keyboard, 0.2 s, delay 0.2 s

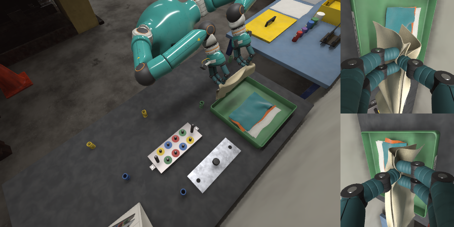R 214 561 502, 38 82 -43, -54 57 61, 0, tips 0 -5 142, 12 7 145, -12 7 145. L 349 559 618, 38 82 -44, 54 -58 -61, 0, tips 0 9 142, 12 -5 144, -12 -3 145. Base. Camera 777, -5 86 52, 100 5 0

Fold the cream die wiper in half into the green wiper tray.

R> d29 f2 s16 k2 l2 L> d30 f4 s17 k2 l1
